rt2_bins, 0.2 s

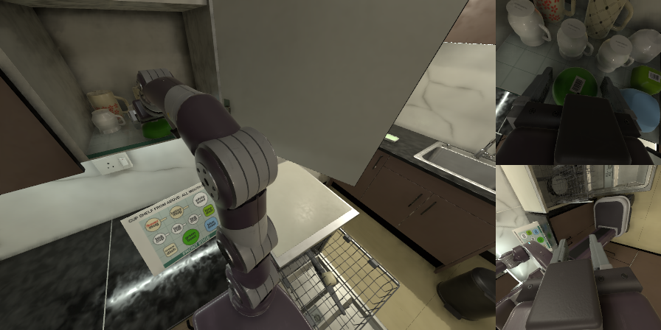R 288 -404 1097, 1 70 -71, -1 -71 -70, 42. L -29 667 1479, -15 78 -60, 98 19 0, 94. Base. Head 60 40. Camera -18 74 1711, 38 66 -64, 87 -50 0

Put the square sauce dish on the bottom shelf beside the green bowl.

0 128 128 128 128 128 128 141 130 115 137 128 128 128 0 128 128 128 128 128
